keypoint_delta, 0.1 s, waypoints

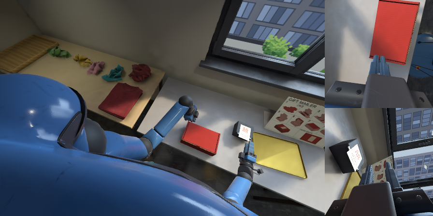R 575 815 228, 46 0 89, 0 -100 0, 30. L 210 745 377, 38 92 1, -41 18 -90, 3. Base. Camera 1746, 0 85 53, 100 0 0

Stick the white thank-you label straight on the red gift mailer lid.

R501501501501500500501500500 L501501499501500499504498507 B500499500
